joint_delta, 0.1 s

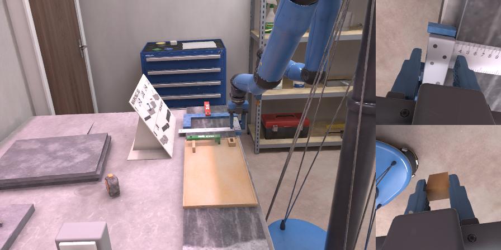R joints 33 -3 105 5 -99 -61, 384 -388 114, 9 5 -99, 49 -87 0, 29. L joints -49 27 51 -2 -77 169, 409 -160 34, 2 1 -100, 88 48 3, 44. Torso joints 785. Base. Camera -106 1183 689, 46 -78 -41, -87 -49 -5

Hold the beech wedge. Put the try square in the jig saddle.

R500500500500500500472 L500500501499500500500 B500500500
